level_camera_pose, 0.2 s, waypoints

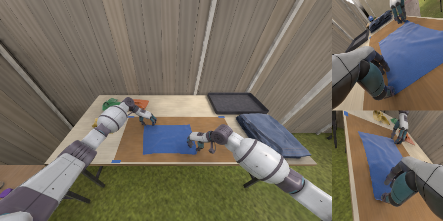R 194 701 401, 2 100 -2, -74 3 67, 26, tips 21 35 153, 30 81 155, 6 82 154. L -148 724 630, 13 99 0, -99 13 0, 49, tips 21 -23 152, 30 -93 155, 6 -92 154. Base. Head 0 42. Camera 1549, 0 67 74, 100 0 0
R549675350502600498426503567026t500500500i500500500m500500500 L463681407513599500401513500049t500500500i500500500m500500500 B500500500 E500500

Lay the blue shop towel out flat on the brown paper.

R547677351499600501428499569017t501508498i500496499m500497500 L463682407514599500401514500050t500501501
